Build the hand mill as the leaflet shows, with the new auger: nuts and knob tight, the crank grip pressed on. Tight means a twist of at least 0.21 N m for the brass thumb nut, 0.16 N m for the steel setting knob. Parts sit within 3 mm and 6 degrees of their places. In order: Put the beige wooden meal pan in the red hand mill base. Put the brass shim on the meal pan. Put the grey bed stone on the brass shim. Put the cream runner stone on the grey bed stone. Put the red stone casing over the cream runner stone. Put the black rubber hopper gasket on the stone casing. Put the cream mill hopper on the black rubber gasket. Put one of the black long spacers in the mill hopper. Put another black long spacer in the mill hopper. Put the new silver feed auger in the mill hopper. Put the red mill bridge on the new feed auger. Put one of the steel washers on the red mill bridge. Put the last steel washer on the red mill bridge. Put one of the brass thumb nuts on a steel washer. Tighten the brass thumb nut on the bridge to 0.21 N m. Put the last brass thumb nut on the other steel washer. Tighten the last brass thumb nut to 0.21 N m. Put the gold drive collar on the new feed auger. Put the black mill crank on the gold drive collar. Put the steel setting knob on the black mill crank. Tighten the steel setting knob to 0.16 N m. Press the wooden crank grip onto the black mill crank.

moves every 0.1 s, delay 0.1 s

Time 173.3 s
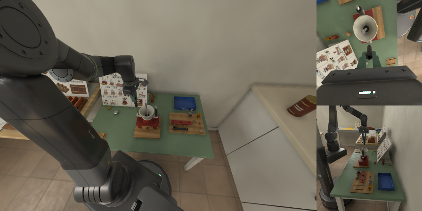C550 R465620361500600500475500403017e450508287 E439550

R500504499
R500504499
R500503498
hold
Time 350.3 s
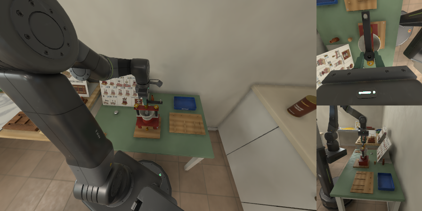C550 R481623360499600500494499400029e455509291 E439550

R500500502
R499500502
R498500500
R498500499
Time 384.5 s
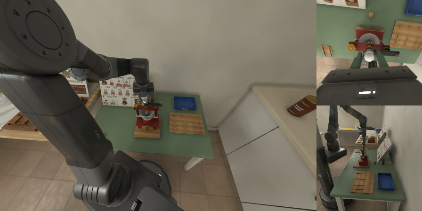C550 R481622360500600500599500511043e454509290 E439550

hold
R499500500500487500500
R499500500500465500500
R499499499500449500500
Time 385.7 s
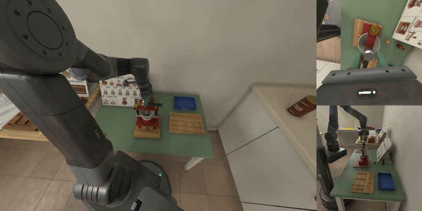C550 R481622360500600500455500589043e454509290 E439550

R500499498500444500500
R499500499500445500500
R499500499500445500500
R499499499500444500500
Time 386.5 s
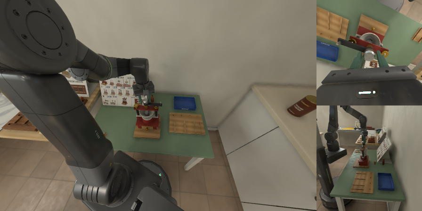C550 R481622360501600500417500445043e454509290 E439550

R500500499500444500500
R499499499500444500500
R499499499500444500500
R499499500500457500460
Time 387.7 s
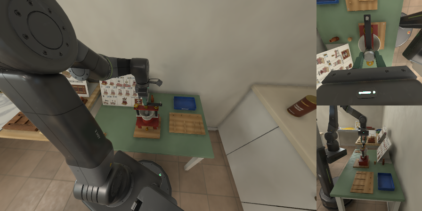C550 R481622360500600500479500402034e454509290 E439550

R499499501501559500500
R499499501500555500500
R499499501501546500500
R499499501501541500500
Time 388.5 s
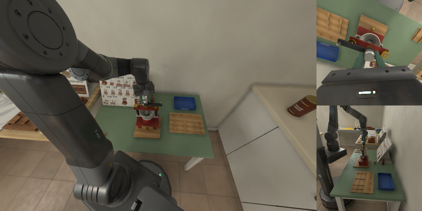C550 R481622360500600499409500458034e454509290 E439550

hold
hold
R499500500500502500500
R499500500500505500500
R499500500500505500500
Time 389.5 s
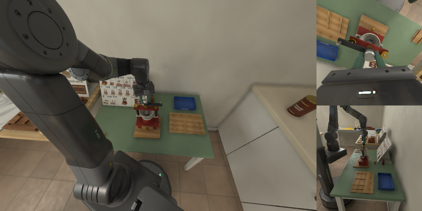C550 R481622360500600499408500461037e454509290 E439550

hold
hold
hold
hold
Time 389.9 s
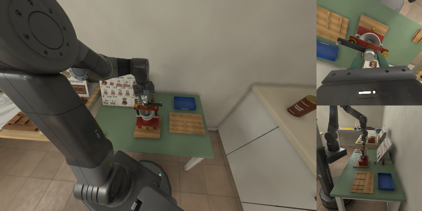C550 R481622360500600499407500462045e454509290 E439550

hold
R499492499
R499485499
R499484501501499500500
R498489505500498500496
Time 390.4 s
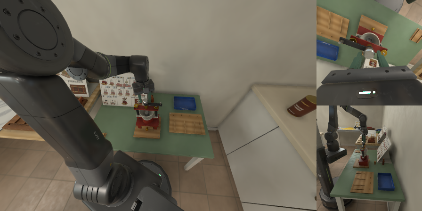C550 R481618361500600500408500462045e454508287 E439550

R493497518500494500500
R488507532500488500500
R488521541500481500506
R492533544501476500500
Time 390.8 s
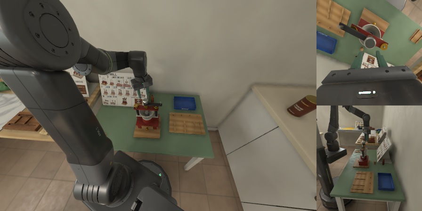C550 R477621373500600499416500446041e454512299 E439550

R500541541501475500500
R506546536501477500500
R511550529501482500500
R513553523501488500500
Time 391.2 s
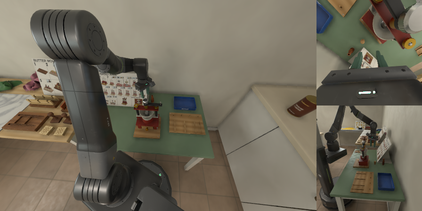C550 R479641389500600499438499421041e456524320 E439550

R512555518501493500500
R509555515501496500500
R506550509
R503542503
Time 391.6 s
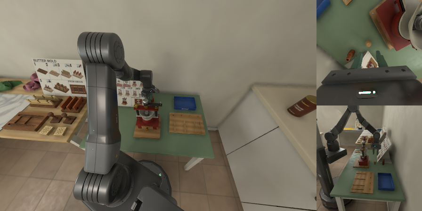C550 R483664396500600499445499417041e459538336 E439550

R501529499
R501517498
R501507499
hold
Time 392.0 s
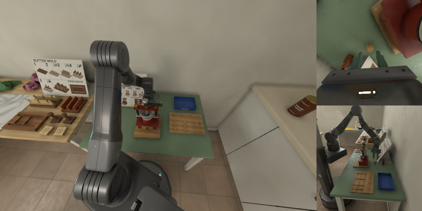C550 R483673396500600500444500417041e460543341 E439550

R500500499
hold
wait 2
R500508498
R501518498
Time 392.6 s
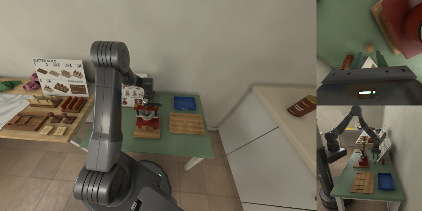C550 R483675396500600500444500417041e460544342 E439550

R501523498
R500523499
R500520499
R500515500
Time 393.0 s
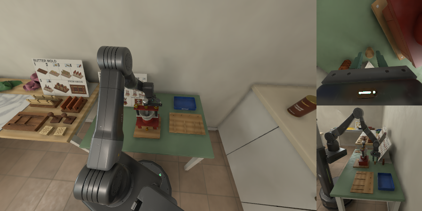C550 R484685395500600500444500417041e461550347 E439550

R500507500
R499502499
hold
R500499499500500499460
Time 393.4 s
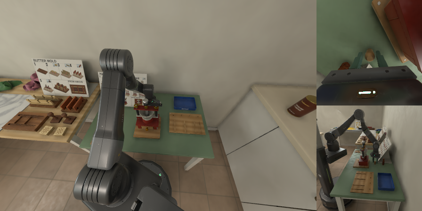C550 R483687396500600500444500417041e461552348 E439550

hold
hold
hold
hold
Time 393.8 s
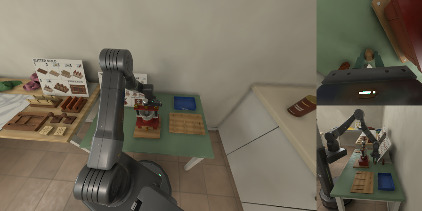C550 R484687396501600500444500417027e461552348 E439550

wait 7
R500490499
R500478498
R503461496
R507448493500499500500
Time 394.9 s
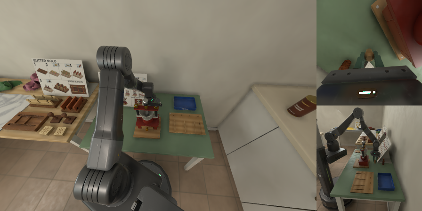C550 R484678395501600500444501417027e461545343 E439550

R513442485500497500500
R517442477500495500500
R519442475499492500500
R518442476499490500500
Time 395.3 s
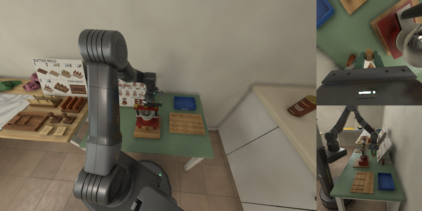C550 R491652387501600501451501413027e463529326 E439550

R515441477499489500500
R512439478500488500500
R512441477500486500500
R513446473499484500500
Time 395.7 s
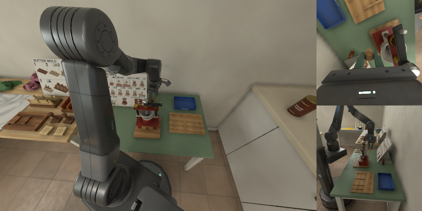C550 R497627377500600501468501405027e462517307 E439550

R515455465499484500500
R515464460500485500500
R512478465500488500500
R508492475499492500500
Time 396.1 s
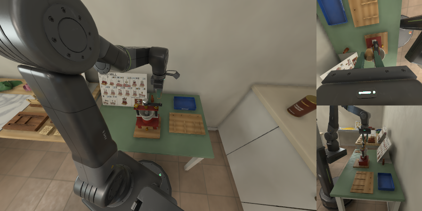C550 R503611362500600501490501401027e461510291 E439550

R504503487499496500500
R501508495
R499506498
hold
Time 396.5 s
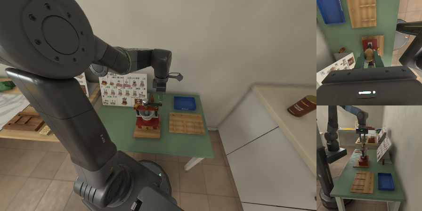C550 R505613359500600500493500400027e461509289 E439550

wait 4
R499500500
hold
hold
hold
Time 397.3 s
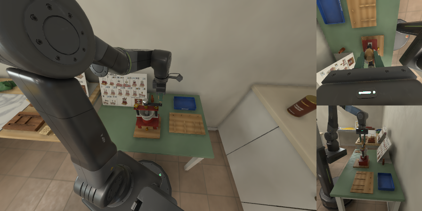C550 R505613359500600500493500400027e461510290 E439550

R498500499
R497501499
R497502499
R498503499
R499504500
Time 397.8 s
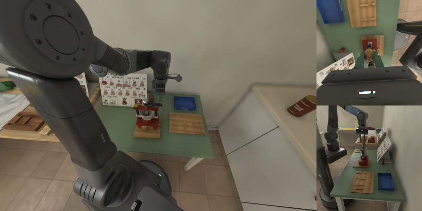C550 R504614359500600500493500400027e461510290 E439550

R499505500
R499505499
R499505499
R499506499
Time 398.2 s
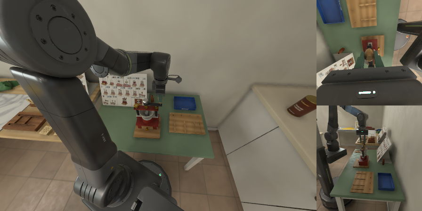C550 R504616359500600501493501400027e462510291 E439550

R499499499
hold
hold
hold
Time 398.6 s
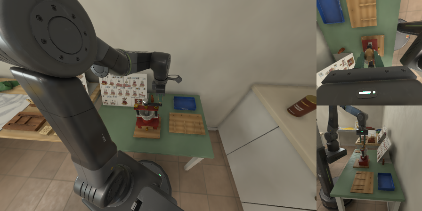C550 R504615359500600500493500400027e462510291 E439550

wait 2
R497501499
R495501499
R496501498
R498502497
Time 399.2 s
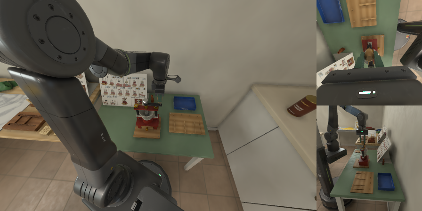C550 R503615359500600500493500400027e461510290 E439550

R501502497
R503501498
R504501499
R503501501
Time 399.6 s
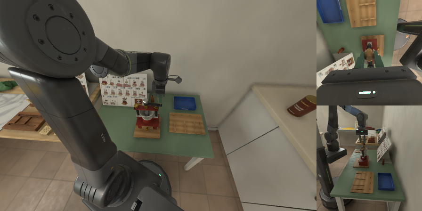C550 R504616358500600500493500400027e462510291 E439550

R500500502
R498499501
R497500500
R496500500
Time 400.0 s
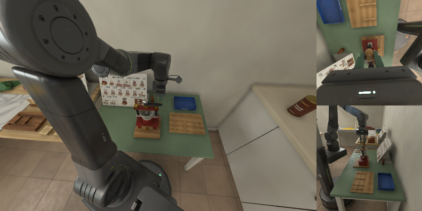C550 R504616359500600500493500400027e462510291 E439550

R496500499
R495500497
R497500497
R500500498
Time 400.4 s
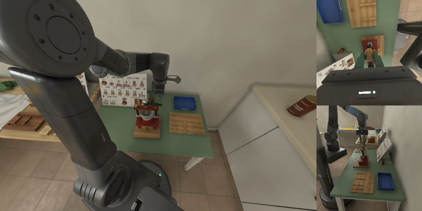C550 R503616358501600500493500400027e461510290 E439550

hold
R500499500
hold
hold
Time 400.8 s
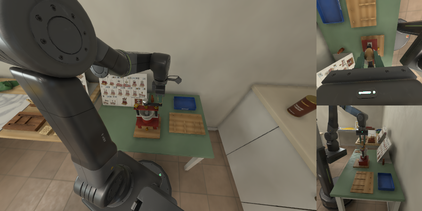C550 R504616358500600500493500400027e462510291 E439550

R499500499
R499502499
R499504499
R499505500
R500505500
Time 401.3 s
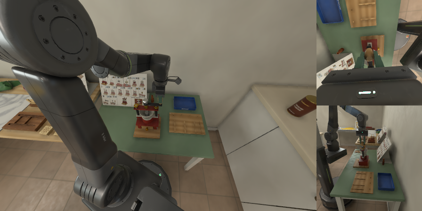C550 R504618358500600500493500400027e462510291 E439550

R500504500
R500504499
R500505499
R500506499500500499500
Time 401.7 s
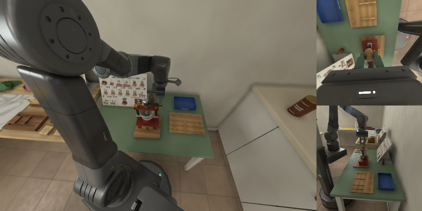C550 R504620359500600500493500400027e462511293 E439550

R500506499
R500506499
R499507499
R499499499
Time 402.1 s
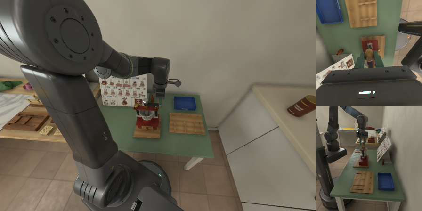C550 R504621359500600501493501400027e463511294 E439550

hold
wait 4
R498501499
R498502499
R498503499
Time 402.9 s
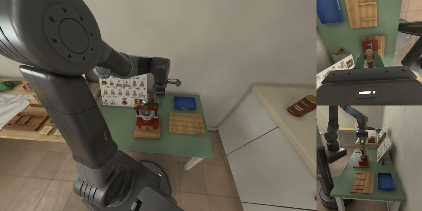C550 R504621359500600500493501400027e462511293 E439550

R498503499
hold
R497503500
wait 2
R497501499
R497499499
